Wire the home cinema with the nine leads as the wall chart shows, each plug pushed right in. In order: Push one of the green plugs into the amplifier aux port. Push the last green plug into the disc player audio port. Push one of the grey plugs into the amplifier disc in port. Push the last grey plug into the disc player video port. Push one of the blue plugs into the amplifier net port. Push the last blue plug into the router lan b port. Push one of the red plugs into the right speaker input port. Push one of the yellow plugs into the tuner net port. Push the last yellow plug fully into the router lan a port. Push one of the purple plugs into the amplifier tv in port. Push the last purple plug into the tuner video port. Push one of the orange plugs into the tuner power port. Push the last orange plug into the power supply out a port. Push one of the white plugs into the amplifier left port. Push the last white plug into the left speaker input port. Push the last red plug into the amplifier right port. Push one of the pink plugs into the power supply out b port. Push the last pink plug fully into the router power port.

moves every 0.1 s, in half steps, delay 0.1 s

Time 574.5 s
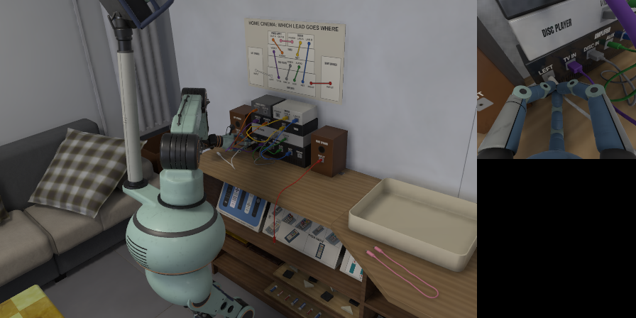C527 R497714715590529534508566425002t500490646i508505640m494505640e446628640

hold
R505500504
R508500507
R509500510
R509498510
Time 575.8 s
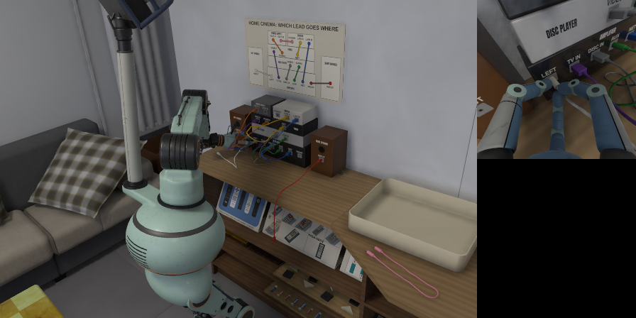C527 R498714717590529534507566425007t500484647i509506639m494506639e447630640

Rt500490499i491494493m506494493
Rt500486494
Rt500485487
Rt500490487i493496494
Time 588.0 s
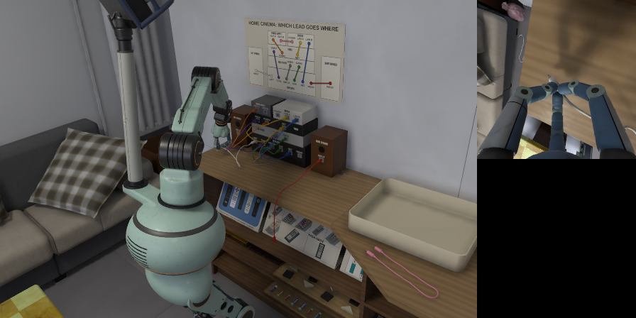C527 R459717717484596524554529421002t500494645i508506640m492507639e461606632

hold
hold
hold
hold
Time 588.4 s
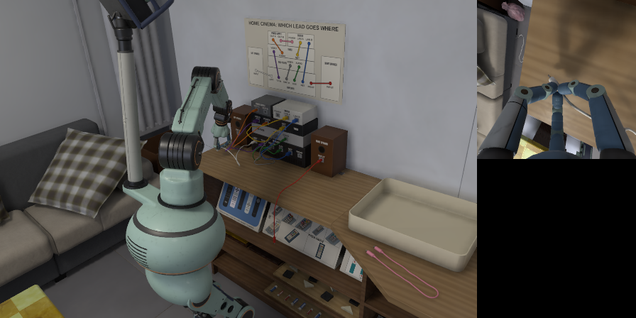C527 R459717717484596524554529421002t500494645i508506640m492507639e461606632

R498498499503506503500
R498494499508512507500
R498490499511520511500
R496488498513526512500
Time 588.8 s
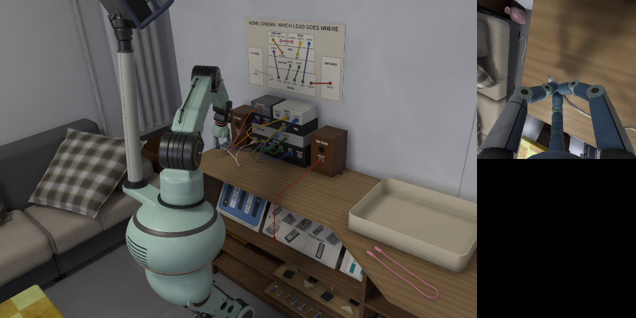C527 R459717717482595527549533419002t500494645i508506640m492507639e461604632

R494486498513530510500
R494484498516534509500
R492482499517538507500
R494482500516536502500
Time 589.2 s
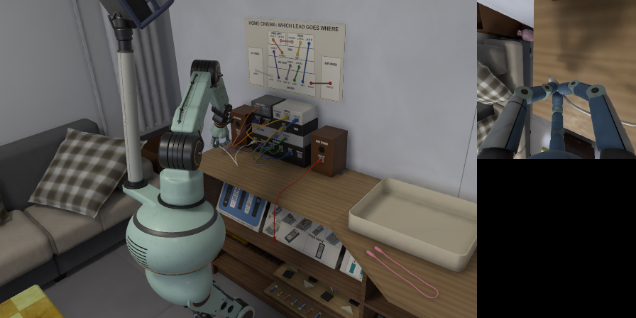C527 R458714717483589541527545415002t500494645i508506640m492507639e461598629

R496484500515524495500
R498490499513512490500
R500492500512508487500
R501496498510508485500
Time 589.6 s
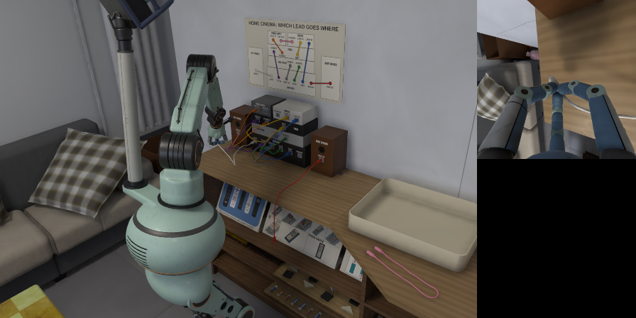C527 R457710718494584553512554417002t500494645i508506640m492507639e458592626

R499494502513510484500
R500494506518516482500
R505498509522526483500
R507500509518536488500
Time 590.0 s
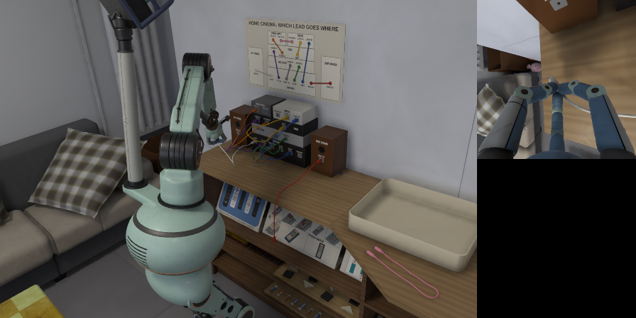C527 R458709718509578561512560421002t500494645i508506640m492507639e454591626

R510504508516540493500
R509504510514540493500
R511504511515540491500
R514504514515540491500
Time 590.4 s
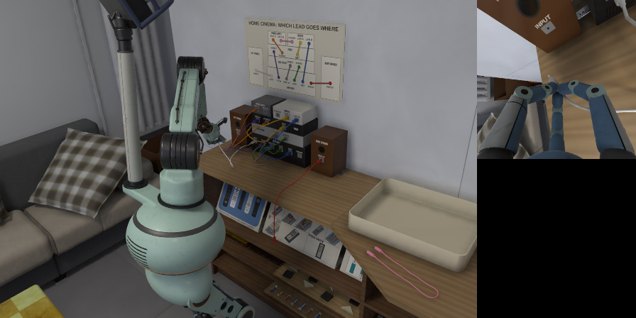C527 R461709721534568565494570429002t500494645i508506640m492507639e446597630

R517506518514540493500
R520504521514538493500
R521502524513532495500
R523502524513528495500
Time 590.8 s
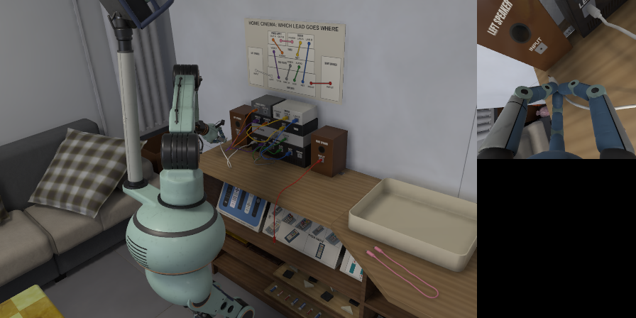C527 R465709725555559558479578441002t500494645i508506640m492507639e441606634

R524502525512524496500
R523502524512518498500
R521502522509514499500
R519502516507510499500
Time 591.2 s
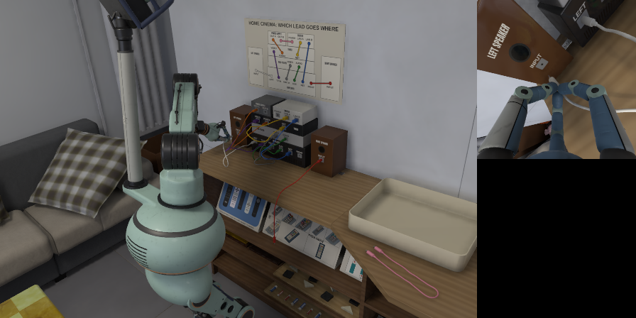C527 R470710729565554554472582451002t500494645i508506640m492507639e440613636

R513500512504506500500
hold
hold
hold
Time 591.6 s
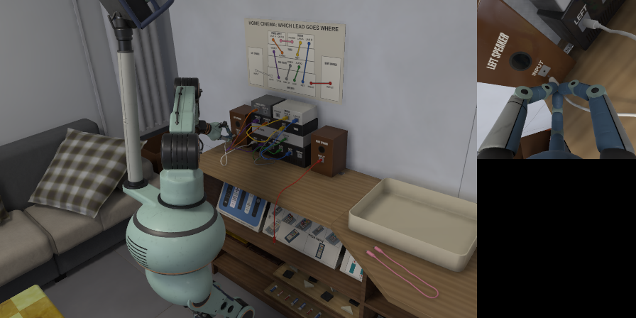C527 R473710732568552552470584455002t500494645i508506640m492507639e440617637

R504498506503502499500
R508498512503504497500
R508500512503506497500
R505500509
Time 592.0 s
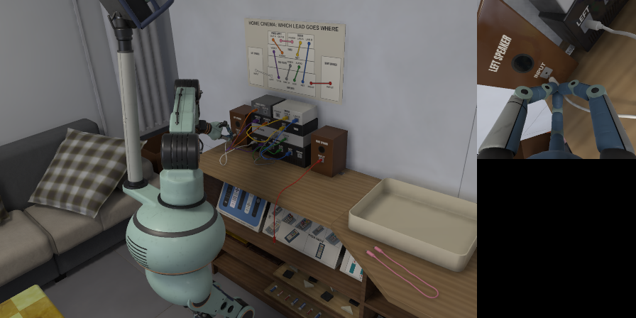C527 R474709733570551551470585457002t500494645i508506640m492507639e440618638

R502500505
hold
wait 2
R501500503
R503500503
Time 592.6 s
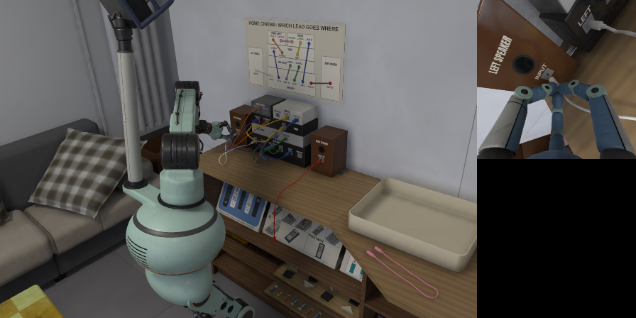C527 R475710734570550551470585458002t500494645i508506640m492507639e440620638

R505502504
R504502506
R504502506
R505500504
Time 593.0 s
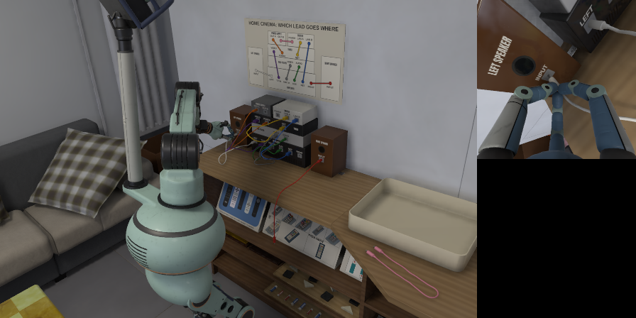C527 R476710735570550551470585458002t500494645i508506640m492507639e440621639

R505500504
R504500506
hold
hold
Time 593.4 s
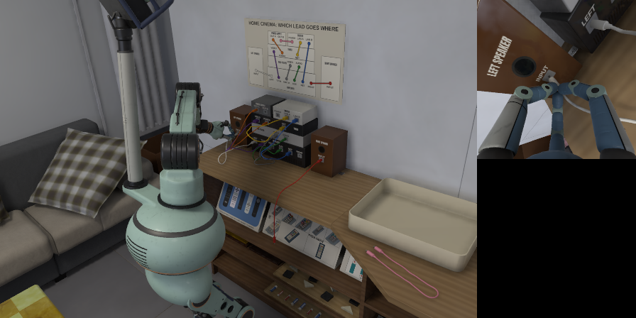C527 R476710736570550551470585458002t500494645i508507640m493507639e441622639

hold
R505498504
R508498507
R509498510
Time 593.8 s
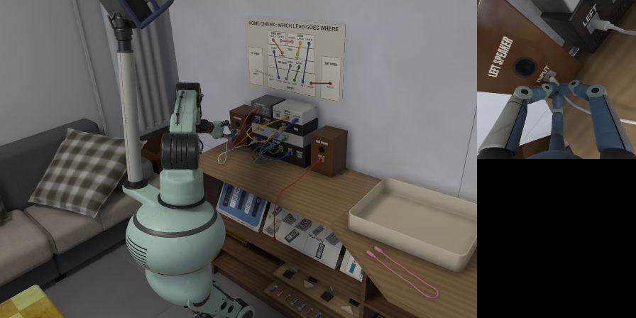C527 R477710736570550551470585458002t500494645i508507640m493507639e441622639

R511498511
R513498512
R513498512
R513500512
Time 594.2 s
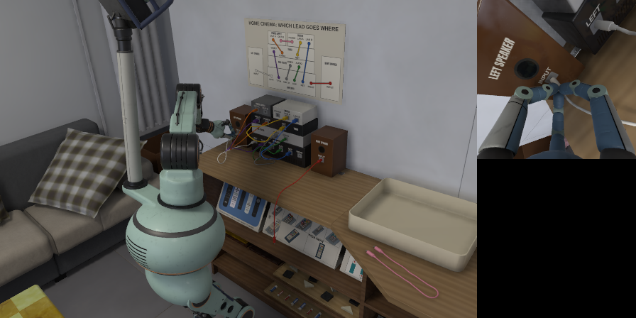C527 R477709737570550550469585457002t500496644i509508640m493508639e441623639

R513500512
hold
hold
hold
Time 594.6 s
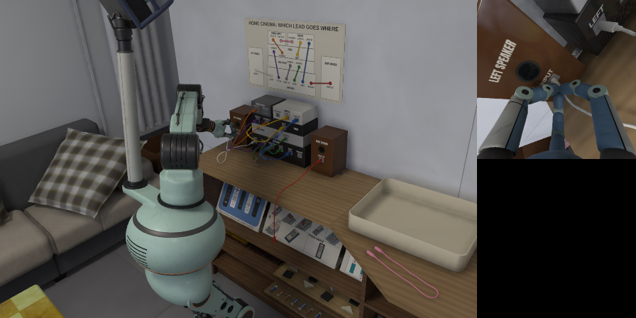C527 R478709738570550550469585457002t500496643i509508640m493508639e442624639

Rt500480504i488490490m510490491
Rt500474500i480485481m518486482
Rt500487496i473483472m525483473
R505494504t500505492i470484468m528483470
